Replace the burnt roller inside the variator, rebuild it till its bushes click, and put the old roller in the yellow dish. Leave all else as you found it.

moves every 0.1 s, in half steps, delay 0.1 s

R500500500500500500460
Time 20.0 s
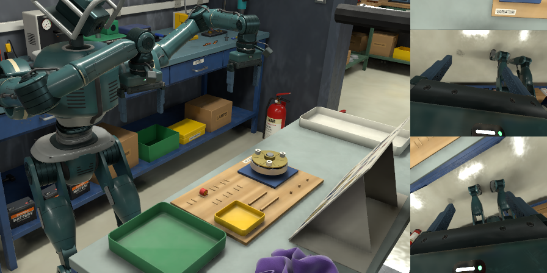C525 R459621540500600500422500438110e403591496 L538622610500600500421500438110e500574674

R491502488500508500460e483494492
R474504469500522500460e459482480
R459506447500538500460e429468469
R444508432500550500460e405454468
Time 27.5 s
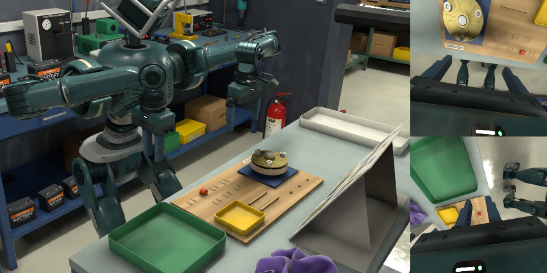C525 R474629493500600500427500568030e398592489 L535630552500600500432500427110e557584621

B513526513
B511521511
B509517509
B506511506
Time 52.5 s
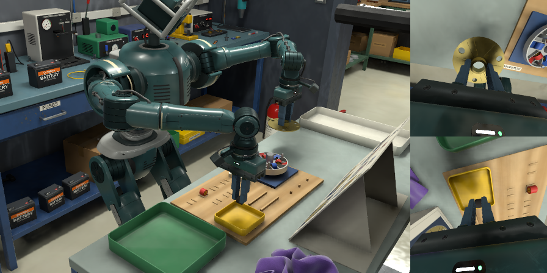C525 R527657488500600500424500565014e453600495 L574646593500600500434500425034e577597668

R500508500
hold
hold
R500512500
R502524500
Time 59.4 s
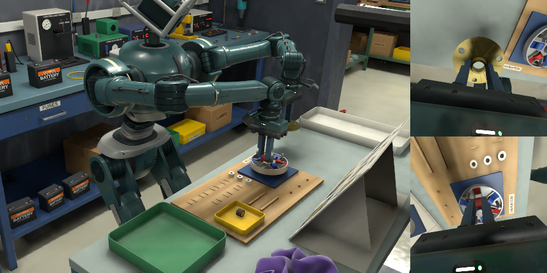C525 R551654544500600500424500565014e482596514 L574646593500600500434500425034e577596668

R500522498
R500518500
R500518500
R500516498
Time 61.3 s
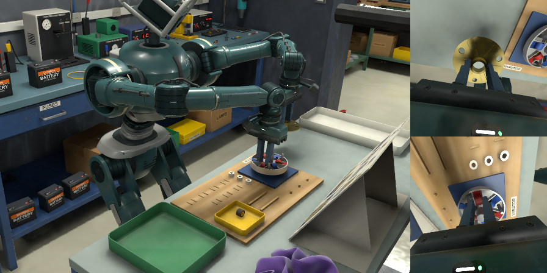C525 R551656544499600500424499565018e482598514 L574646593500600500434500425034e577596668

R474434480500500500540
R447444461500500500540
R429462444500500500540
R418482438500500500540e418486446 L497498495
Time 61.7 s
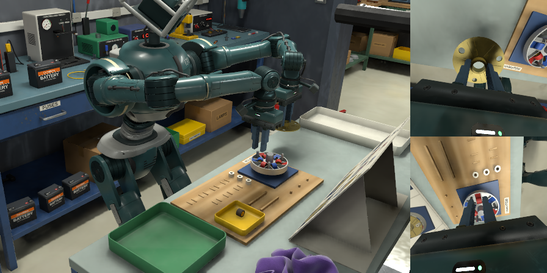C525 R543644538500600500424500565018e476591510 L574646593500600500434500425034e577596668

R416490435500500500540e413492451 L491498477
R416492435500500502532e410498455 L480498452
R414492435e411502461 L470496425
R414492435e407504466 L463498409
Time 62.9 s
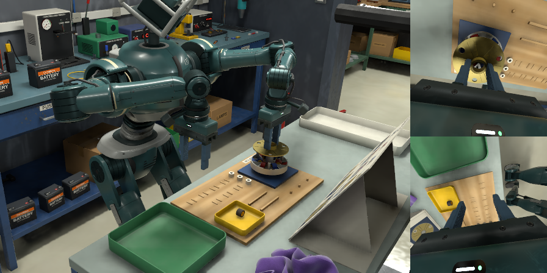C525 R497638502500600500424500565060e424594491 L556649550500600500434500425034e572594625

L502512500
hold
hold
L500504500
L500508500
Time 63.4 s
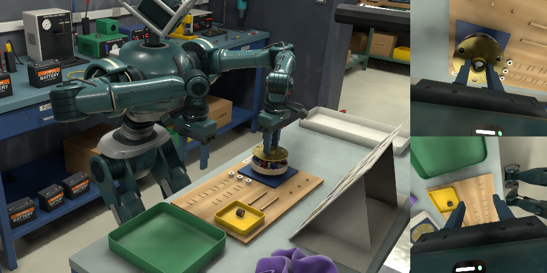C525 R497638502500600500424500565060e423594491 L556651550500600500434500425034e572595623

L500516500
L502518500e500502500
L501520502
L500516502
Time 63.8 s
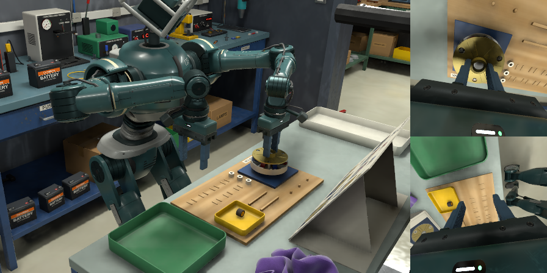C525 R497638502500600500424500565060e423594491 L556655550500600500434500425034e572596623

L500510500
hold
hold
L500500502500500500514
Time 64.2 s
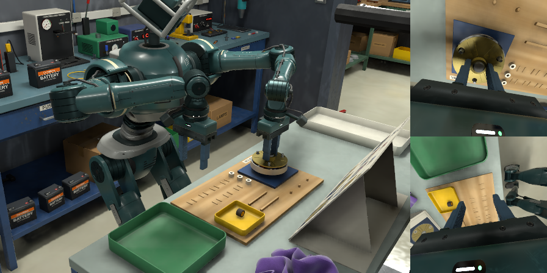C525 R497638502500600500424500565060e423594491 L556657550500600500434500425034e572597623

L500500502500500500512
hold
hold
L500498500
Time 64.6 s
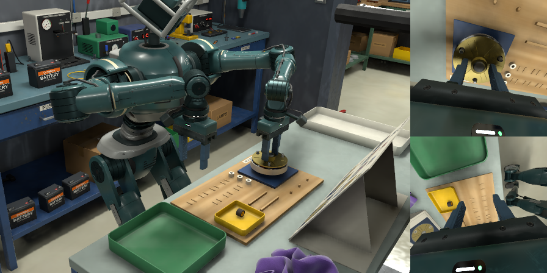C525 R497638502500600500424500565060e423594491 L556657550500600500434500425046e572597623

L500480500
L495462497
L464460488
L428474481
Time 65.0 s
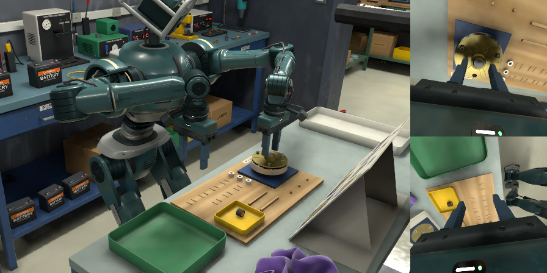C525 R497638502500600500424500565060e423594491 L555652549500600499434500425046e572596623

L407488476e473482455
L403500474500500500484e469486450
L409520475
L421540480
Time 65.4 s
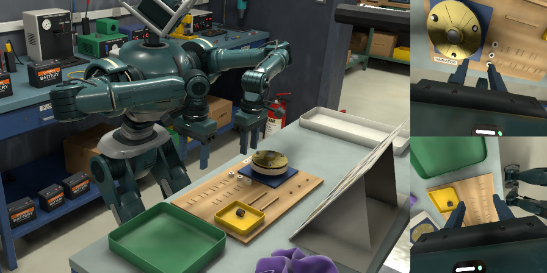C525 R497638502500600500424500565060e423594491 L536650544500600500434500425038e567592615

L448554486
L475560494
L490552498
R500500500 L498534500
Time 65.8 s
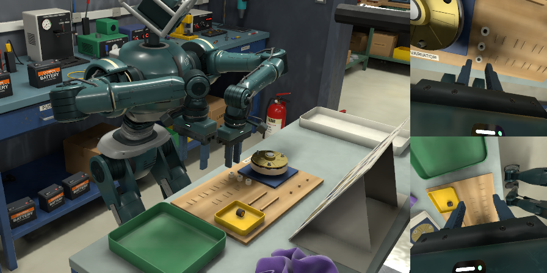C525 R497638502500600500424500565060e423594491 L526661542500600500434500425030e563597607

L500516500
hold
hold
hold
L502512500
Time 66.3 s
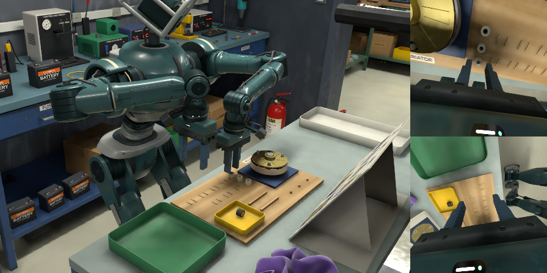C525 R497638502500600500424500565060e423594491 L526664542500600500434500425030e563599607

L502522499
L502524499e499506498
L500518498
L500510500
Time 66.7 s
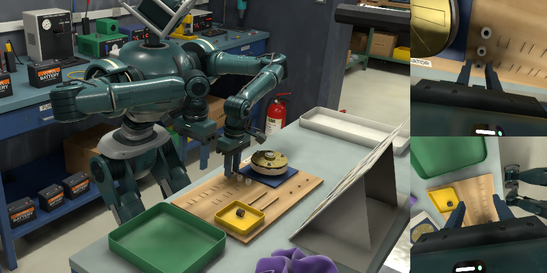C525 R497638502500600500424500565060e423594491 L527669542500600500434500425030e563601606

hold
hold
L502500500500500500470
hold
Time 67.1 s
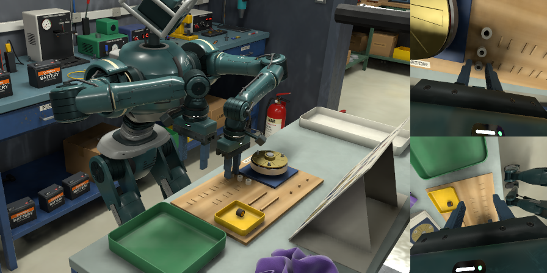C525 R497638502500600500424500565060e423594492 L527669542500600500434500425030e563601606

L500500500
hold
hold
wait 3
L500478500
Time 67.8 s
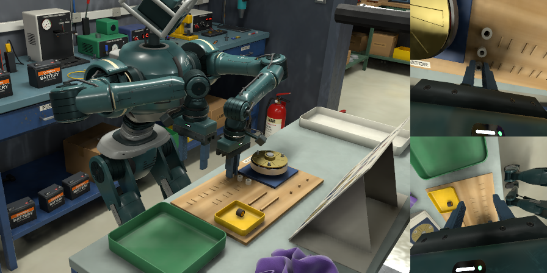C525 R497638502500600500424500565060e423594491 L527669542500600500434500425016e563601606

L502452500
L503426503
L509412506
L531420524e513458534
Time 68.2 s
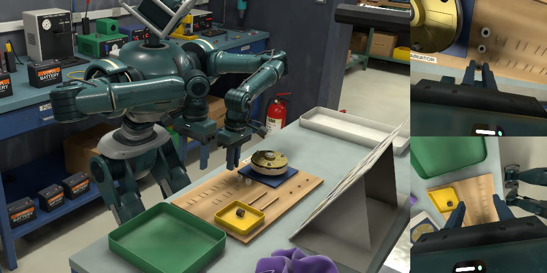C525 R497638502500600500424500565060e423594491 L527660542500600500434500425016e563597608

L558442542e528468556
L576468553e538486568
L578492555e537500570
L563512545
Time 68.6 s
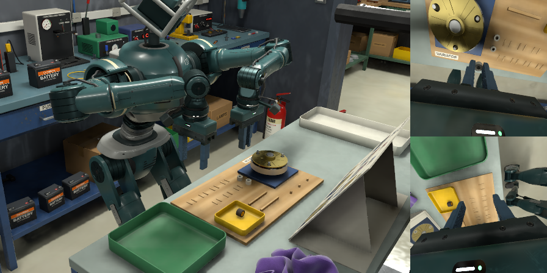C525 R497638502500600500424500565060e423594491 L538647549500600499434499425016e568591618

L544522531
L523526516
L509522504
L500514500
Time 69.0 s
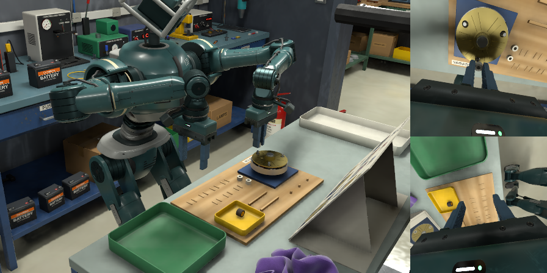C525 R497638502500600500424500565060e423594491 L548651556500600500434500425016e573593628

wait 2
L500500500
hold
L500504500
L501508502
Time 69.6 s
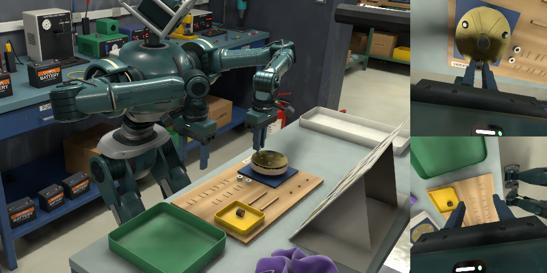C525 R497638502500600500424500565060e423594491 L548653557500600500434500425016e573594627

L501512502
L502514500
L502514500
L502514500
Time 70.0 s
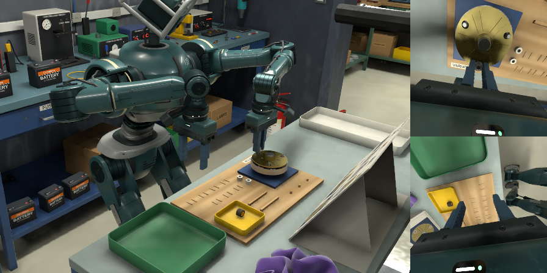C525 R497638502500600500424500565060e423594491 L548655557500600500434500425016e574595628

L500514500
L500514500
L500512500
hold
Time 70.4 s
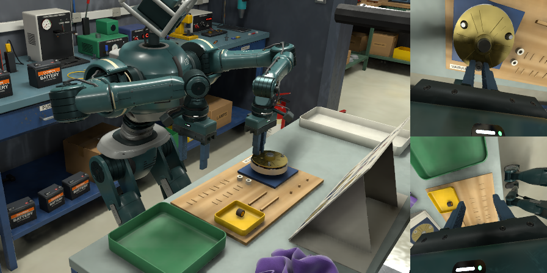C525 R496638502500600500424500565060e423594491 L548657557500600500434500425016e574596627

hold
L500504500
L500498500
L500496500
hold
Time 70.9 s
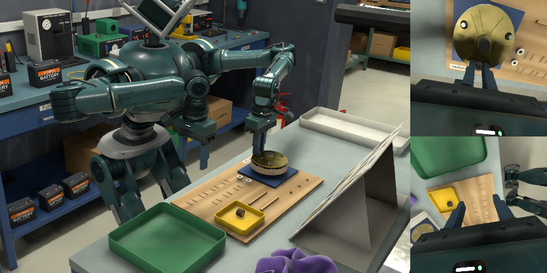C525 R497638502500600500424500565060e423594491 L548657557500600500434500425016e574596627

hold
L500500500
L500504500
L500506500
L500506500500500500514
L500506500500500500510
hold
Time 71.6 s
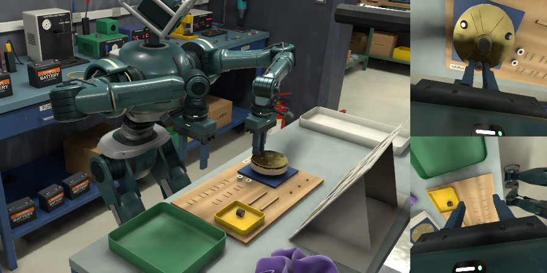C525 R497638502500600500424500565060e423594491 L548657557500600500434500425023e574597627

hold
L500496500
L500482500
L497466497
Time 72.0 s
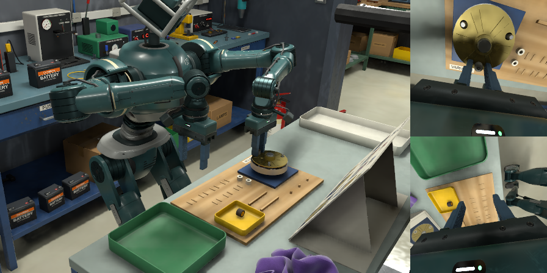C525 R497638502500600500424500565060e423594491 L548657557500600500434500425026e574597627

L484462480
L470468460e475478455
L456482441e466482435
L446498430500498500503
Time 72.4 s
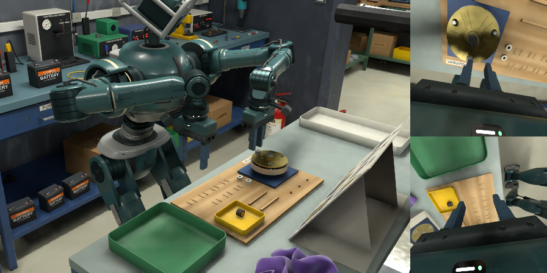C525 R497638502500600500424500565060e423594491 L544650551500600500434500425026e571593623

L446524430
L458546443500500500500
L476558464
L489558485
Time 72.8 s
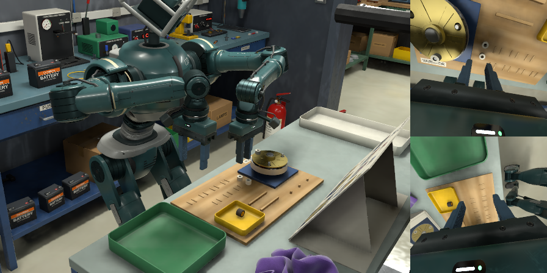C525 R497638502500600500424500565060e423594491 L534656538500600501435500424029e563595608

L497546497
L498528500
L500514500
hold
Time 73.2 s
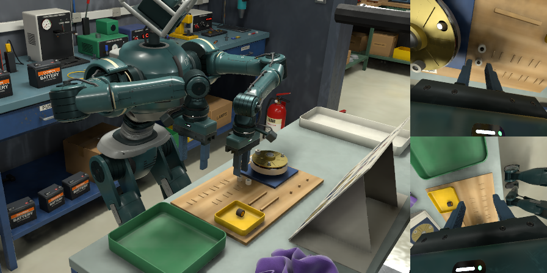C525 R497638502500600500424500565060e423594491 L533664537500600500435500424029e562601605

hold
hold
L500512500e498498500
L498522501
L498522501
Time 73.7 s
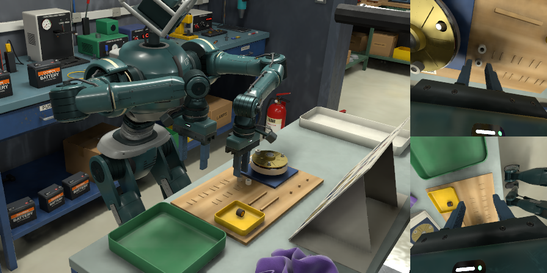C525 R497638502500600500424500565060e423594491 L533665537500600500435500424029e562601605

L500518500
hold
L500504500
hold
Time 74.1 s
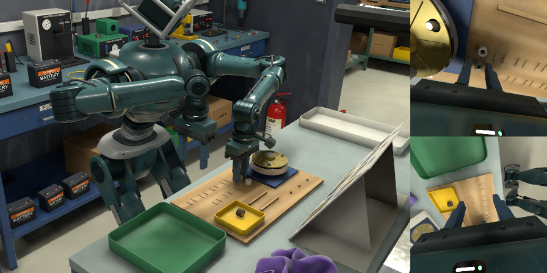C525 R497638502500600500424500565060e423594492 L533669537500600500435500424029e562602605

L500500500500500500471
hold
hold
hold
hold
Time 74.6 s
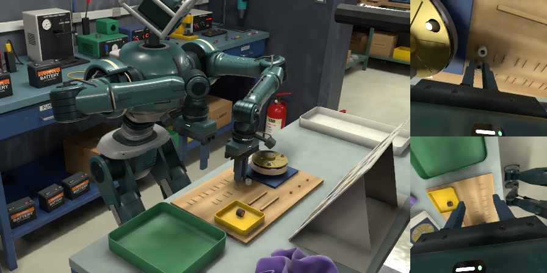C525 R497638502500600500424500565060e423594492 L533669537500600500435500424017e562602605

hold
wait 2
L500480500
L500456500
L502432500
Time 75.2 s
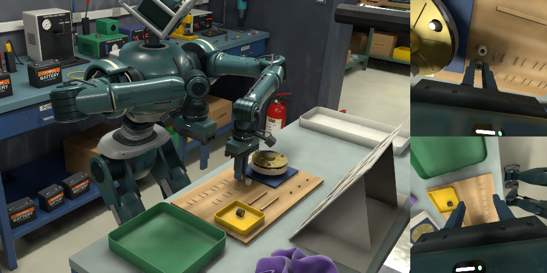C525 R497638502500600500424500565060e423594492 L533667537500600500435500424016e562602605

L508418500
L531420501
L557436503e508468520
L579462506
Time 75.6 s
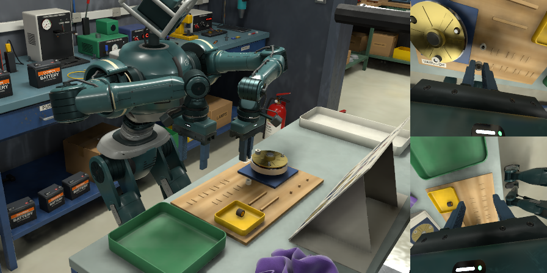C525 R497638502500600500424500565060e423594492 L537650537500600500435500424016e562595607

L586486508
L570510508
L544524504
L520528501
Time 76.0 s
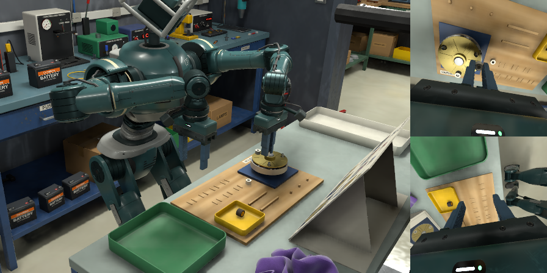C525 R497638502500600500424500565060e423594491 L552649538500600500435500424016e566594612

L506522499
L500512500
hold
hold
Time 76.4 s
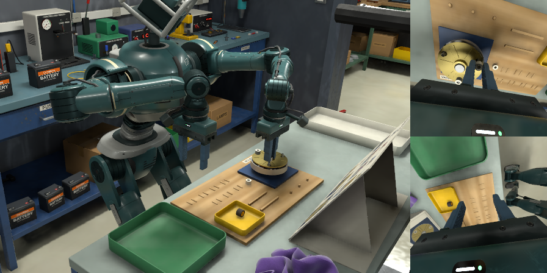C525 R497638502500600500424500565060e423594491 L554653538500600500435500424016e566596613

L500504500
L502508500
L502512500
L502514500
L502514500
